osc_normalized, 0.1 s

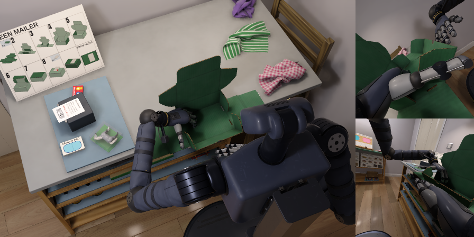R 202 -30 797, -14 51 -85, 64 70 31, 29, tips 55 104 74, 27 143 97, 5 153 101, -18 141 102, -40 123 85. L 441 98 807, -1 -28 -96, -5 96 -28, 63, tips 123 -3 33, 21 -80 125, 5 -81 125, -13 -81 121, -33 -82 110. Base. Camera -342 435 2307, 48 -18 -86, -35 -94 0

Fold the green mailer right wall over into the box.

[0.039, 0.057, 0.000, 0.016, 0.012, 0.002, 0.39, 0.000, 0.000, 0.000, 0.000, 0.000, 0.000, 0.000, 0.000, 0.000, 0.000, 0.000, 0.000, 0.000, 0.000, 0.000, 0.000, 0.000, 0.000, 0.000, 0.000, 0.000, -0.30, 0.000, 0.000, 0.000, 0.000, 0.000, 0.000, -0.001, 0.006, 0.007, 0.000, 0.000, 0.000, 0.000, 0.000, 0.000, 0.000, 0.000, 0.000]
